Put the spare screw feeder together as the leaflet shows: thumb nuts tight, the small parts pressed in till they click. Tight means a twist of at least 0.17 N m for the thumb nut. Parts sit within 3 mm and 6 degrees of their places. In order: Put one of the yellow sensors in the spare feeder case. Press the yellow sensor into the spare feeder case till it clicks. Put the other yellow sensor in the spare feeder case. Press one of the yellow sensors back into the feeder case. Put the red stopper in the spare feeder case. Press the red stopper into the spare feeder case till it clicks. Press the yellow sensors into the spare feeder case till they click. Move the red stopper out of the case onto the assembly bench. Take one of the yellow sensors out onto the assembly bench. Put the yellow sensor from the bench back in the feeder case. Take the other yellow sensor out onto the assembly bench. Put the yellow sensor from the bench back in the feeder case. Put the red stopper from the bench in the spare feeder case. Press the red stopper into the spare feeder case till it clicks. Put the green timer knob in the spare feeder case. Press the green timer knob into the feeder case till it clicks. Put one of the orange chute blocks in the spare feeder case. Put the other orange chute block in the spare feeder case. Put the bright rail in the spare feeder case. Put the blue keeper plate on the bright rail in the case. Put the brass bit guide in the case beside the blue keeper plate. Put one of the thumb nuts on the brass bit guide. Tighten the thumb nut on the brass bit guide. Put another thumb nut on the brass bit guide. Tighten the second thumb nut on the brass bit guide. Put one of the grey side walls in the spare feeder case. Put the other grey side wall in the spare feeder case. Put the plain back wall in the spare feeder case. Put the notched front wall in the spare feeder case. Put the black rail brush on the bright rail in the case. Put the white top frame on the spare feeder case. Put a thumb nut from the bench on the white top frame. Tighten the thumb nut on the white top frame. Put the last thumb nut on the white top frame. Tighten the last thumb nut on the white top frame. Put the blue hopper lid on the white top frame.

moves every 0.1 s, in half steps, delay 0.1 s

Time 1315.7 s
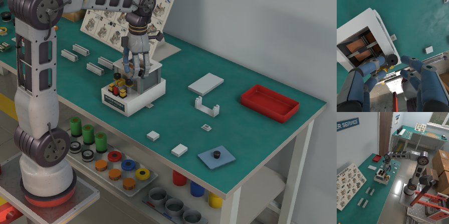C536 R479734629494600496546500411034t518475647i518525646m482525647r482475647e420645565

hold
hold
hold
Rt500504500i500497500m500496500r500504500
Rt500508500i500493500m500493500r500507500
Rt500511500i500490500m500490500r500510500
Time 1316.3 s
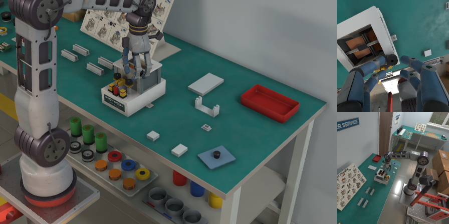C536 R479734629494600496550500413028t518479647i518522646m482522647r482478647e420645565

Rt500506500i500490500m500495500r500505500
Rt500500499i500499500m500495500r500505500
Rt500509497i500491497m500492497r500508497
Rt500522490i500474487m500475488r500525488
Rt500533483i500460476m500463476r500537476
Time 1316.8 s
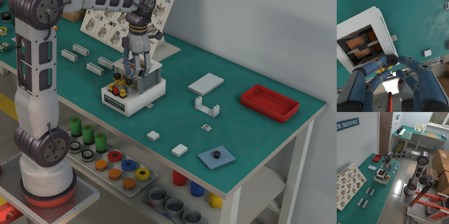C536 R479734629494600496550500413020t518482647i518517646m482507643r482493643e420645565

R499500499500502500500t500536480i500456471m500466476r500534476
R497500500500508500500
R497500500500516500500t500534480m500469478r500531478
R497498500500524500500
R497498500500526500500t500533481i500457472m500470479r500530479
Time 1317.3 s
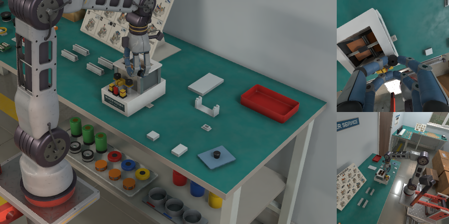C536 R479734629494600497542500409017t518484647i518517646m482505642r482495642e420645565

R497498500500524500500
R497498500500516500500
hold
R499498499500504500500
hold
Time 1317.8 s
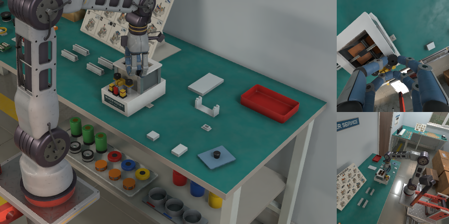C536 R479734629493600498531500405017t517483647i518517646m482505642r482495642e420645565

hold
R499498499500506500500
R499498501500514500500
R499498501500522500500
R499498501499528499500
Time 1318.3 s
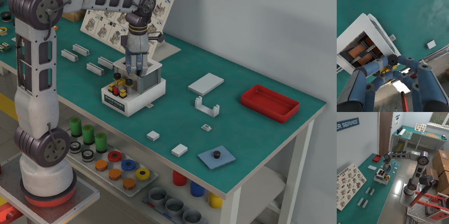C536 R478734630493600498524500403017t517484647i518517646m482505642r482495642e420645565

R499498501499526499500
R499498501500520500500i499458473m500471480
R500498500500512500500
hold
hold
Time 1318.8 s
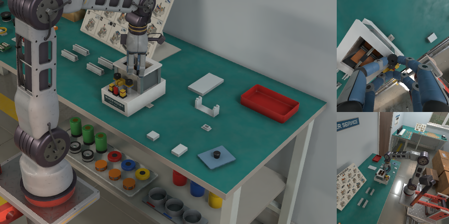C536 R478734630493600499511499401017t516484647i518517646m482505642r482495642e420645565

R500498500500508500500
R500498500500516500500
R501498501500524500500t503532482i499458473r500529480
R500498503500528500500i498458473
R500498503500526500500i498458473
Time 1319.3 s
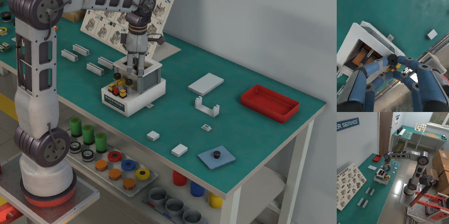C536 R478734631493600500499499400017t517483647i518517646m482505642r482495642e420645565

R501498501500522500500i498458473
R501498501i498458473
Ri498458473
Ri498458473
Ri498458473
Ri498458473
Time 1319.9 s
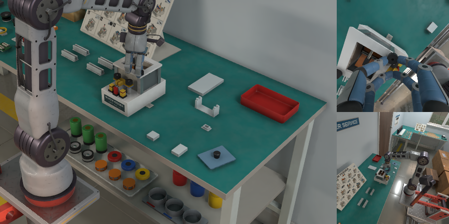C536 R477734631492600500490499400017t518484647i518516646m482505642r482495642e420645565

R506498500500506497500i498458473
R507498501500512497500i498458473
R507498501501518499500i498458473
R509498502501524499500i498458473
R509498502501526499500i498458473
R509498502499524499500i498459473
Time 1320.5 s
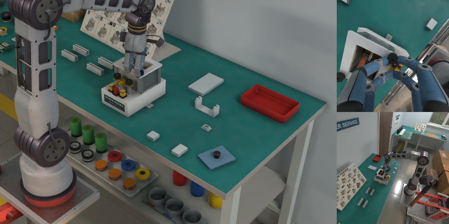C536 R478734632493600501478500402017t517484647i518516646m482505642r482495642e420645565

R507498501499518499500i497458473
Ri497459473
Ri497459473
Ri497459474
Ri497459474m500472481
Rt502524488i497467482m500478486r500522486
Rt501509497i499488496m500492496r500508496
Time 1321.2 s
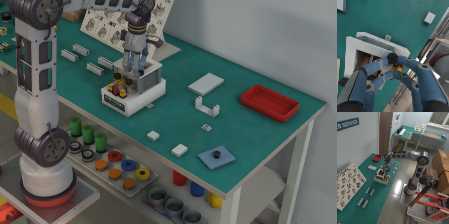C536 R478734632493600502469499405017t517484647i518516646m482505642r482495642e420645565

Rt500499500i500500501m500500501r500500501
Ri500501500m500501500r500499500
hold
Rt500501499i500500499m500500499r500500499
Rt500499499i500502499m500502499r500498499
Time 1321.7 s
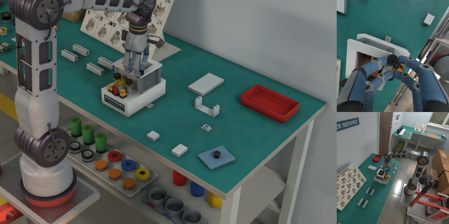C536 R479734632493600502469499405023t516480647i518519646m482507643r482493643e421645565

Rt501495499i500506499m500510501r500490501
Rt502492499i500508500m500514503r500486503
Rt502495500i500506501m500513504r500487504
Rt501499501i500502501m500509503r500491503
Ri500499500m500505501r500495501
Rt500501500
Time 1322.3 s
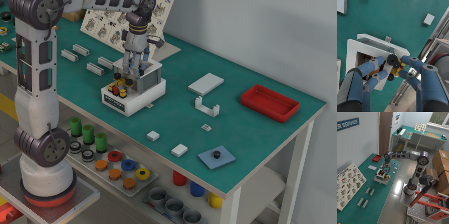C536 R479734632493600502469499405036t518474647i518526647m482522646r482478646e420645565

Ri500499500m500502500r500498500
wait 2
R500492500
R500482500
R504468498
R509460492500498500500
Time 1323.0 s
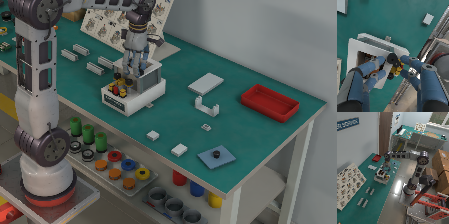C536 R478732632493600501469499405034t518475647i518525647m482524646r482475646e420645565

R524468479500486500500
R539484462500474500500i500499500
R552500450500468500500
R556504443500468500500
R555506441500466500500
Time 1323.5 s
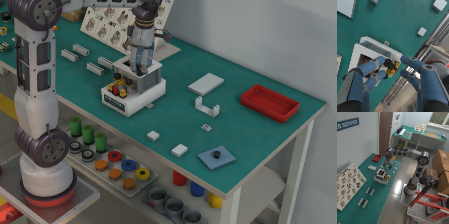C536 R487727624493600501485500401034t518475647i518524647m482525646r482475646e421645564

R552502442500466500500t500501500
R553500443499466499500
R555500444499466499500
R555502444499466499500
R553506443500468500500m500499500r500501500
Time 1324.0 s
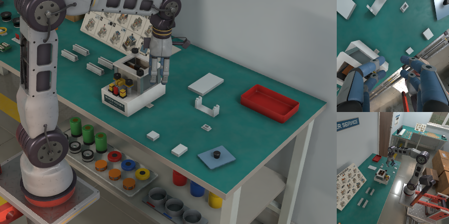C536 R500727609493600499515500401033t518476647i518524647m482525646r482475646e425645564

R553510443500470500500
R555516444499470499500
R555524447499472499500
R554530449499474499500
R554530449500474500500
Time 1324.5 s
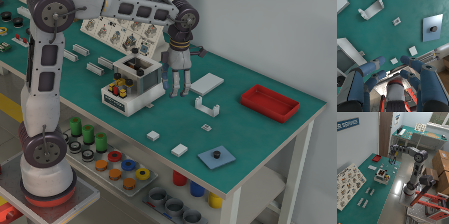C536 R513731595493600497539500408032t518476647i518524647m482524646r482476646e433646565

R551528449500474500500
R551528449499474499500
R552528447499474499500
R551526446499474499500
R549526445500476500500t500501500i500499500
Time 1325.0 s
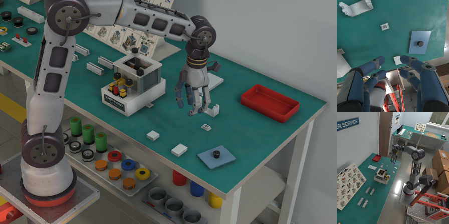C536 R526738582494600496559500419032t518476647i518524647m482524646r482476646e443649564

R548528446501476499500t500504499i500495499m500496499r500504499
R548532446500474500500t500501500i500499500m500500501r500501500
R548532446499474499500
R548534452499474499500m500501501
R537540461499476499500
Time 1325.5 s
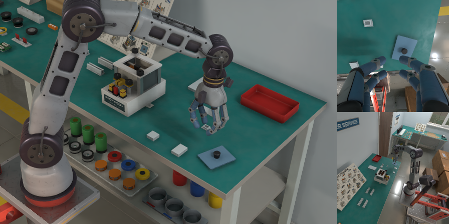C536 R538746568495600495575500434029t518477646i518522646m482523647r482478646e454652562

R527542476500478500500
R516536488500482500500
R509526492501488499500
R504512496
R501504499
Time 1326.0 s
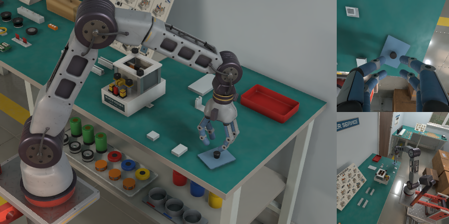C536 R543754563496600494585500447030t518477646i518523646m482523647r482478646e459655561

hold
hold
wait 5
R499504499
R500508497
R498514496
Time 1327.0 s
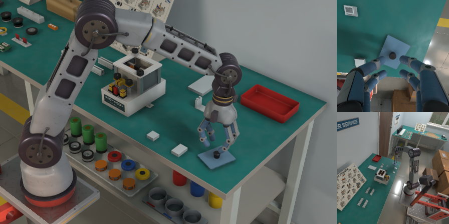C536 R543755563497600494585500447030t518477646i518523646m482523647r482478646e459655561

R497518495
R495522493
R497526492499498501500
R497528495
R498530496
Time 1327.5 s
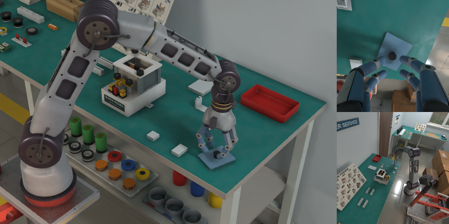C536 R543761561496600494585500447030t518477646i518523646m482523647r482478646e461656560

R499526499
R500522500
R499516501
R500510500
R500504500
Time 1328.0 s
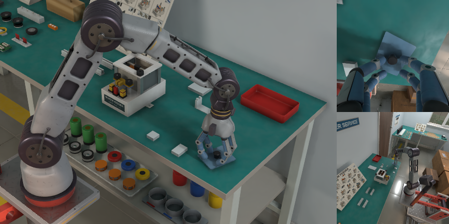C536 R542766561496600494585500447030t518477646i518523646m482523647r482478646e463657560

R500502500
hold
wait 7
Rt500503500i500497500m500496499r500502500
Rt500505500i500495500m500494499r500504500
Rm500495500
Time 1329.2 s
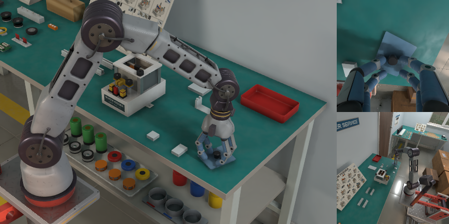C536 R542766561496600494585500447025t518480646i518521646m482520646r482479646e463657560

Rt500505500i500495500m500496500r500504500
Rt500505500i500495500m500496500r500504500
Rt500500501i500495500m500495500
Rt500499500i500500499r500504501
Ri500500499m500496500r500504500
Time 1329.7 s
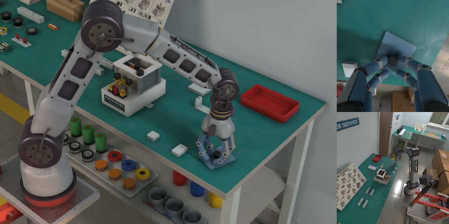C536 R542766561496600494585500447019t518482647i518517647m482514646r482484646e463657560

Rm500496500r500504500
Rt500505498i500495498m500496498r500504498
Rt500514495i500482493m500485493r500515493
Rt500521490i500472486m500475486r500525486
Rt500522489i500468483m500475485r500525485
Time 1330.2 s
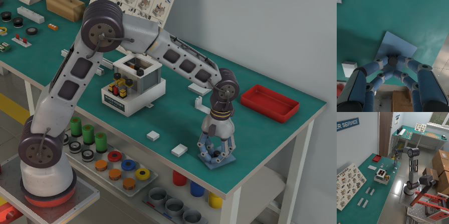C536 R542766561496600494585500447015t518485646i518516646m482505643r482494643e463657561

Rm500478487r500523487
Rt500521490
Ri500469484
hold
R500494500
R500486500
R500472500
R499460501
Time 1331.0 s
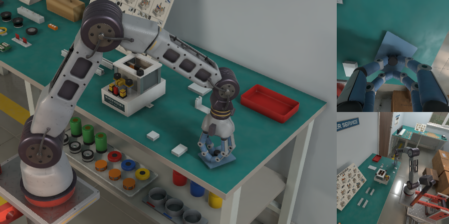C536 R542764561496600494585500447014t518485646i518515645m482504643r482494643e462656560

R495454512500504500500
R487454523500510500500
R478460534500516500500
R471464539500518500500
R467466543500520500500
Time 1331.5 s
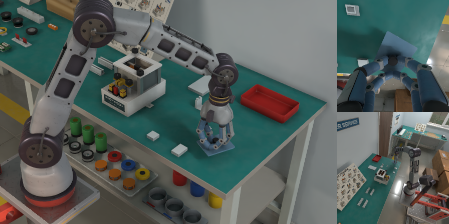C536 R539754566496600494581500441014t518485646i518515645m482504643r482494643e455653562

R466464545500520500500
R465464546500520500500
R466466545500520500500
R466466545500520500500
R467466543500520500500
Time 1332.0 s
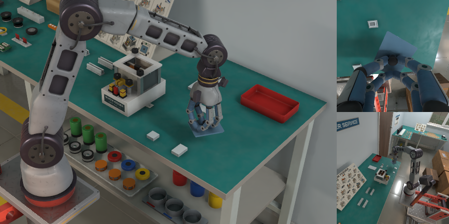C536 R531745577495600494569499428014t518485646i518515645m482504643r482494643e446650564

R468466542501520501500
R467466540501520501500
R468466542500520500500
R469466544500520500500
R470466546500520500500
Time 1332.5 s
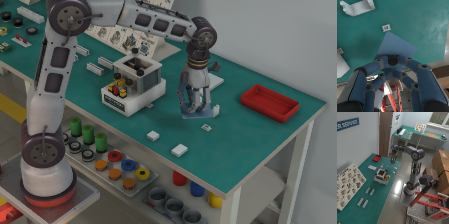C536 R523736588495600495556499417014t518485646i518515645m482504643r482494643e439648566

R469466544501520501500
R469468544501520501500
R467474546500522500500
R463480548500522500500
R460488548501524501500
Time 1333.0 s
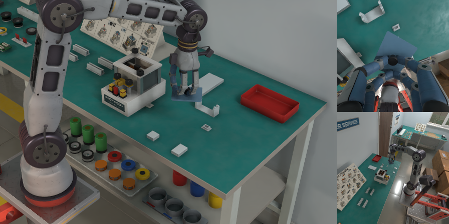C536 R515729600494600496540499408014t518485646i518515645m482504643r482494643e433647566

R458492548503524500500
R459492549503524500500
R459490549500524500500
R459492549501524501500
R459492549501524501500
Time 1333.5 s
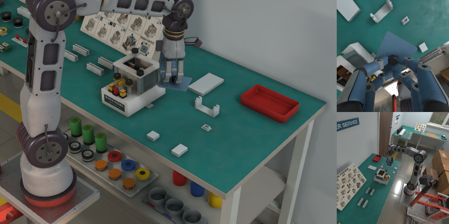C536 R505727612493600498520500402014t518485646i518515645m482504643r482494643e428646567

R459492549501526501500
R461492551501526501500
R458490548501524501500
R458490548500524500500
R458490548500524500500
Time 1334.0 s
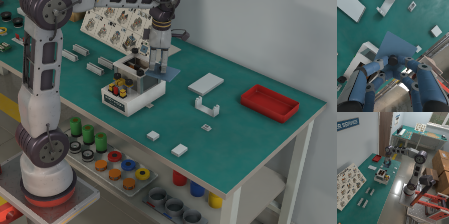C536 R495725625493600501499501400014t518485646i518515645m482504643r482494643e425646567

R458492548501524501500
R456496549501524501500
R458500551501518501500
R459504552
R462506552
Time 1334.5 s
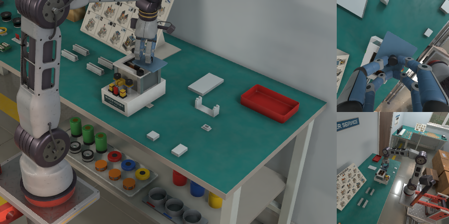C536 R484723637493600502480501402014t518485646i518515645m482504643r482494643e424646569

R463508550
R469510547
R474514541
R480516528
R487516515
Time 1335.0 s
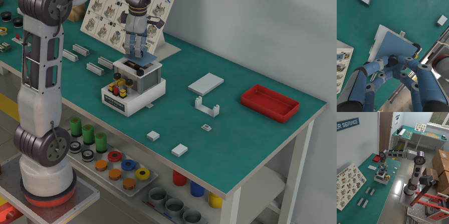C536 R476726649493600502480501402014t518485646i518515645m482504643r482494643e425646574

hold
R499504501
R500500500
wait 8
R500502500499500499500
R500504500499498499500
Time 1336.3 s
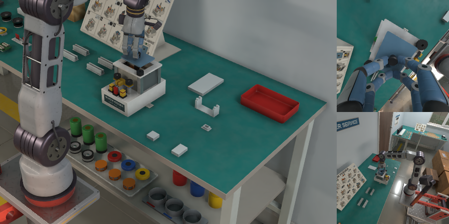C536 R475728650493600503480501402014t518485646i518515645m482504643r482494643e425646574

R499508499
R499510499
R500512500
R501510501
R500508500
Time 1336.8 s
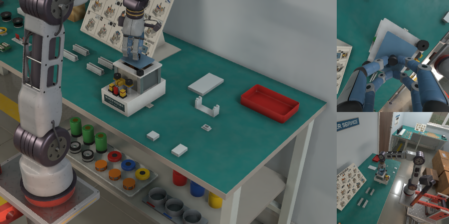C536 R475730650493600502481501402014t518485646i518515645m482504643r482494643e425646574

R500506500
R500504500
R500502500
hold
hold
hold
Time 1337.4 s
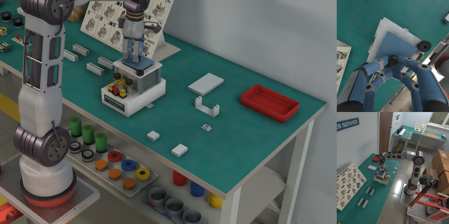C536 R475731650493600502481501402014t518485646i518515645m482504643r482494643e426646575

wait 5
Ri500468483
hold
R500502500
R499504499
R499504499
R500504500
R500504500
R500506500
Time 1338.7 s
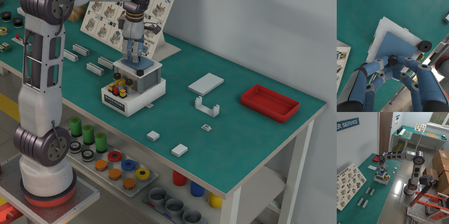C536 R475733650493600502481501402014t518485646i518515645m482504643r482494643e426646575

hold
hold
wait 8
R500502500
hold
R500504500
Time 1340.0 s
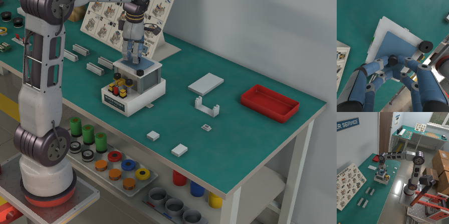C536 R475733650493600502481501402014t518485646i518515645m482504643r482494643e426646575

hold
R501504501
hold
hold
hold
R500504500
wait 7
R501502499
R500500500t500516494i500475488m500483491r500517491
Rt500505498i500491497m500494497r500506497
Rt500500499i500500501m500501500r500500501
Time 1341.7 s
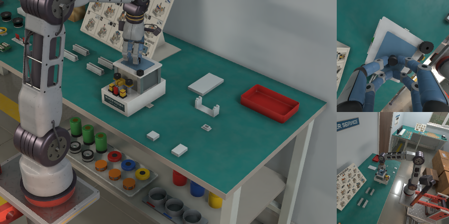C536 R475734650493600502481501402015t518484646i518516646m482505643r482494643e426647575

Rt500500499i500501500r500499500
Rt500500499
Rt500499500i500501499m500500499r500499499
Rt500498500i500502500m500502500r500498500
Rt500493500i500507500m500509501r500491501
Ri500508500m500513502r500488502
Rt500495501i500509501m500512502r500489502
Rt500499501i500507501m500509502r500493502
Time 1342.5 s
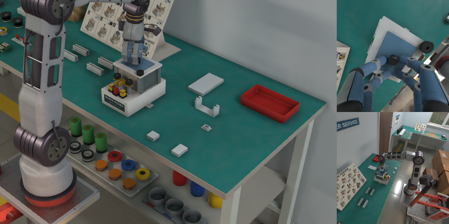C536 R475734650493600502481501402030t518477646i518523645m482516645r482483645e426647575

Rt500501500r500496501
Rt500501500i500499501m500503501r500497501
Rt500503499i500495500m500496499r500504499
Rt500507498i500489498m500489497r500511497
R500502500t500500501i500497500m500501500r500499500
